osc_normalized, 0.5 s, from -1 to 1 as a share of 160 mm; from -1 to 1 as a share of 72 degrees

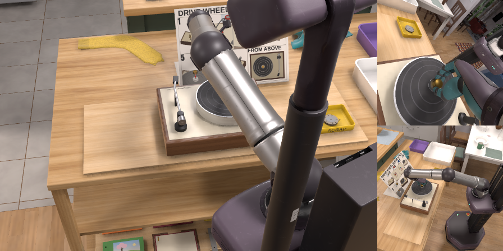R 566 -163 154, 0 0 -100, -95 -30 0, 19, tips 15 29 124, 24 63 125, 7 64 125, -10 43 56, -22 42 51. Base. Camera -392 533 1112, 63 -36 -69, -50 -87 0

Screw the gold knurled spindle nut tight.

[-0.005, 0.003, 0.002, -0.001, 0.002, -0.012, 0.89, -0.006, -0.070, 0.019, 0.003, 0.026, 0.008, 0.003, 0.040, 0.017, 0.000, 0.000, 0.000, 0.000, 0.000, 0.000, 0.000, 0.000, 0.000]
